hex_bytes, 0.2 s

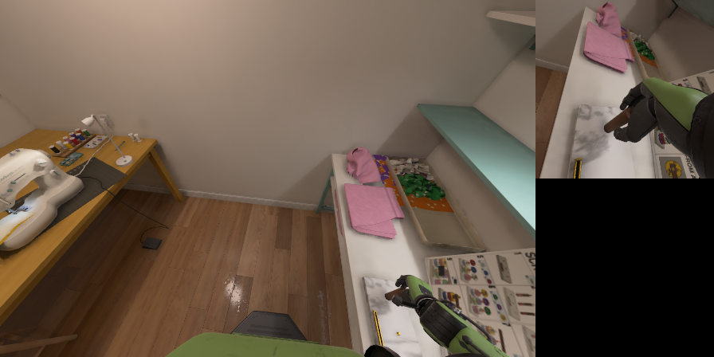R 450 715 117, 0 100 0, 61 0 80, 39, tips 15 20 124, 23 73 126, 6 74 125, -10 40 66. Base. Head 5 48. Camera 1576, 0 74 67, 100 0 0

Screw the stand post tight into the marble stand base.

8038097FD7FF7FE61399A800800800800800800800800800800800800800800800800800
